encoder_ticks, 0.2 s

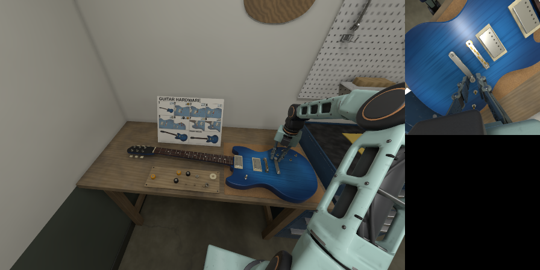R joints 30 46 30 87 -26 54 -153, 580 -100 86, 0 -1 -100, 32 95 -1, 22. Torso joints 424. Base. Head 15 42. Camera 1 157 687, 72 19 -67, 26 -97 0
2386,2570,2384,3041,1747,2662,304,22,424,0,0,2048,2219,2526

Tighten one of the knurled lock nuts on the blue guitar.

2390,2572,2387,3038,1750,2665,298,11,424,0,0,2048,2218,2526
